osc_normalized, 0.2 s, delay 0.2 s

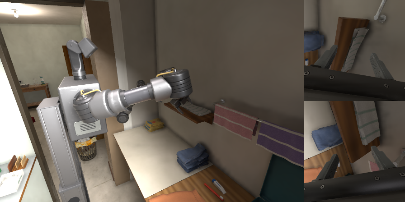R 641 -168 504, 64 11 -76, 77 -2 64, 78. L 632 130 502, 84 -12 -53, 54 9 83, 79. Base. Camera 70 -906 874, 38 86 -33, 91 -42 -5

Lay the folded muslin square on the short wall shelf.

[-0.137, 0.002, -0.048, 0.011, 0.036, -0.008, -0.73, -0.129, 0.048, -0.065, -0.007, -0.022, 0.000, -0.72, 0.000, 0.000, 0.000]
